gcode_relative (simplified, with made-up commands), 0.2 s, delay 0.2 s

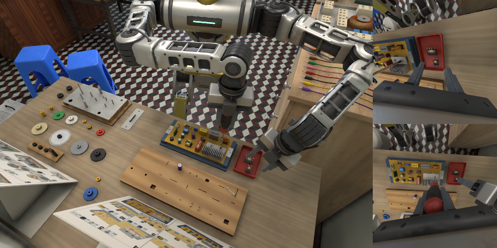R 405 125 171, 0 -1 -100, -7 100 -1, 29. L 441 248 50, -7 -34 -94, 52 79 -32, 50. Base. Camera 838 124 673, -61 -17 -77, -24 97 -2

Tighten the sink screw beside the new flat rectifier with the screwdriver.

T1 G91 G1 X-1.4 Y0.5 Z-0.2 A0.2 B-0.5 C-23.1 S0.4
